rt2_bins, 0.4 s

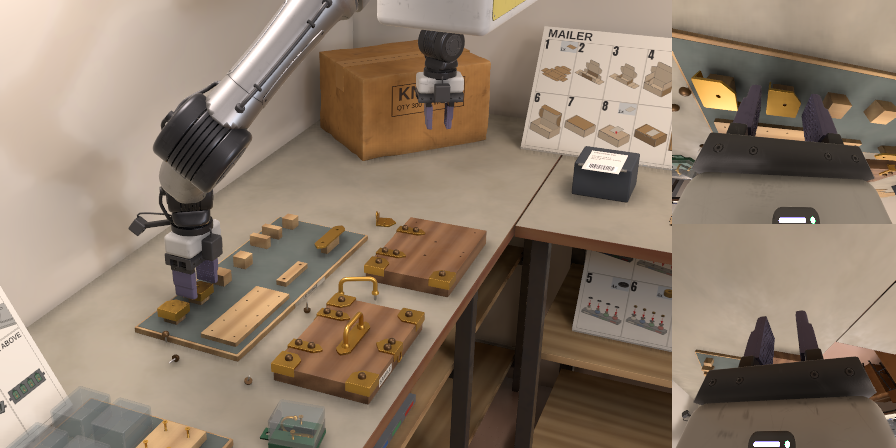R 197 -400 948, 0 0 -100, -86 -50 0, 30. L 359 278 846, 0 0 -100, 2 -100 0, 52. Base. Camera -539 1464 1648, 42 -80 -43, -89 -46 -1

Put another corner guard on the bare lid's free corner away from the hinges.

0 128 128 128 128 128 128 174 128 128 128 128 128 128 173 128 128 128
